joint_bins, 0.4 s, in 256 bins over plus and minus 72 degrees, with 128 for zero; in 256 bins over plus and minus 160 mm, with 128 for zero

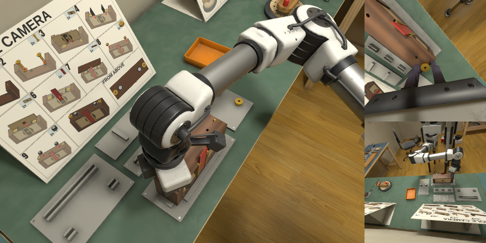R joints 11 97 -77 111 -79 100 -156, 559 319 103, 0 0 -100, -97 22 0, 30. Torso joints 557. Camera 381 416 636, 43 -31 -85, -58 -81 1

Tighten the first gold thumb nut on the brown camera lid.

128 128 128 128 128 128 128 59 128
